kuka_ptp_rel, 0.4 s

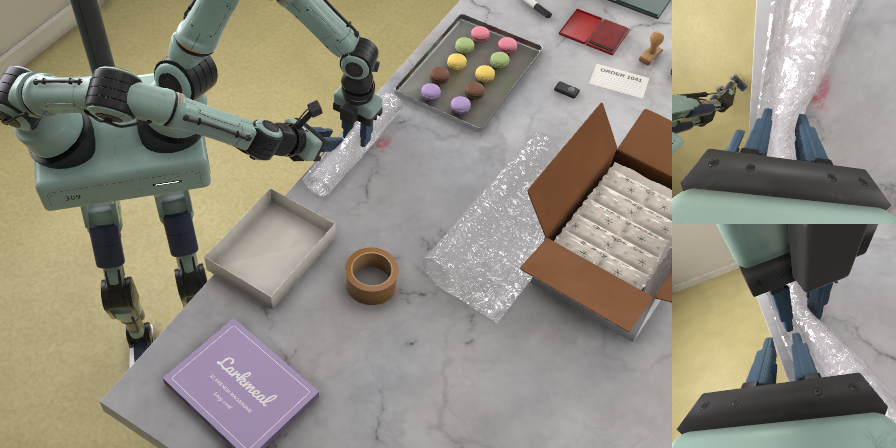R joints -53 70 17 76 41 29 85, 121 462 946, -41 71 -57, 87 50 0, 25. L joints 45 -1 -19 116 -8 46 -105, 122 519 947, 0 0 -100, 71 70 0, 34. Torso joints 338. Camera 1448 194 2392, -60 13 -79, 20 98 0

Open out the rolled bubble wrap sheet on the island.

R: PTP_REL {A1 0.24, A2 0.71, A3 0.14, A4 -0.30, A5 0.00, A6 -0.21, A7 -0.48}
L: GRIP(33.8)
